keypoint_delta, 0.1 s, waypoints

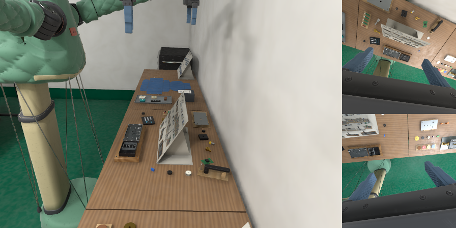R -130 58 762, 0 100 0, 13 0 -99, 110. L 104 56 1244, 0 100 0, 13 0 -99, 110. Base. Camera 745, 1 42 91, 100 -3 0

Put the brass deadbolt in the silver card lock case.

R499499501500501499500500499 L499499502500500499500500499 B511482487
